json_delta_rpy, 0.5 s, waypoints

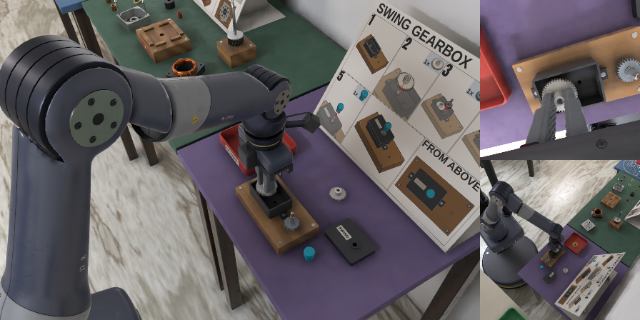R 465 245 890, 0 0 -100, 20 -98 0, 13. Camera 296 -266 1564, 15 65 -75, 95 -30 -7

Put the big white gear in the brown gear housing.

{"arm": {"position": {"x": 1.7, "y": -0.4, "z": -0.3}, "rotation": {"roll": 0.0, "pitch": -0.1, "yaw": 0.0}, "grip": 0.00}}
